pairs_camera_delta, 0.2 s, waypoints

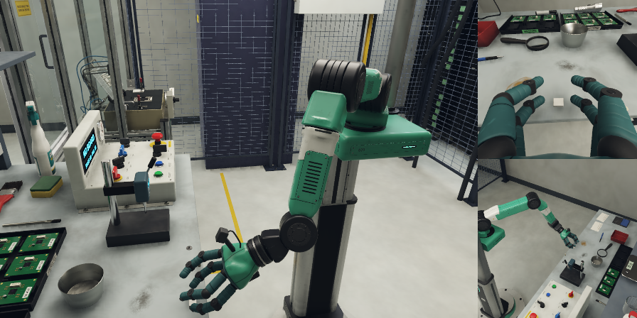R -98 269 712, -85 51 11, -14 -42 90, 43, tips 18 -29 147, 18 30 147, -18 30 147, -18 -30 147. Camera 594, 1 -90 -43

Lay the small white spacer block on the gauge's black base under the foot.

position x=-5 y=+15 z=+7 rotation rx=+0.0 ry=-0.4 rz=-0.2 grip=-20 thumb thumb_x=+0 thumb_y=+13 thumb_z=+0 index index_x=+0 index_y=-12 index_z=+0 middle middle_x=+0 middle_y=-12 middle_z=+0 ring ring_x=+0 ring_y=+12 ring_z=+0
